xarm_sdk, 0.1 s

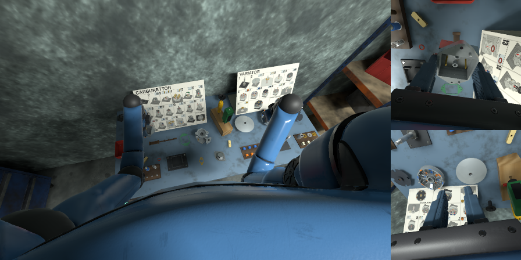R 406 -449 288, 27 -20 -94, 2 98 -20, 30. L 532 182 179, -6 3 -100, 98 -16 -7, 59. Base. Camera 93 -13 931, 45 -9 -89, -20 -98 0
right.set_servo_cartesian([406.5, -448.5, 287.6, -168.1, 15.6, -177.9])
right.set_gripper_position(271)
left.set_servo_cartesian([532.1, 182.0, 179.0, -176.0, -1.3, 80.7])
left.set_gripper_position(537)
base.move(0.0, 0.0, 0.0)

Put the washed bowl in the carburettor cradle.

right.set_servo_cartesian([406.4, -448.5, 287.7, -168.1, 15.6, -177.9])
left.set_servo_cartesian([516.6, 167.9, 169.7, -174.1, 0.3, 72.1])
left.set_gripper_position(461)
